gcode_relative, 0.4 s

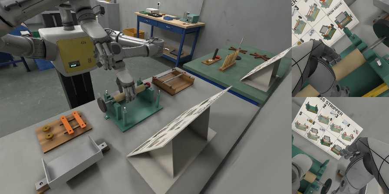R 561 -43 302, 0 0 -100, 100 0 0, 104, tips 9 -10 133, 25 112 135, 7 113 135, -11 113 131. L 582 41 85, 0 3 -100, -100 4 0, 55, tips 13 -16 134, 25 -89 135, 6 -87 135, -11 -90 132. Base. Camera 1074 -295 554, -55 56 -62, 67 74 7

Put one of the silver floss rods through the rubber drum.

T2 G91 G1 X0.3 Y-0.3 Z3.5 A0.0 B0.0 C0.0 S55.1
T2 M100 (index) 0.0 2.2 0.1
T2 M100 (ring) 0.0 2.8 0.0
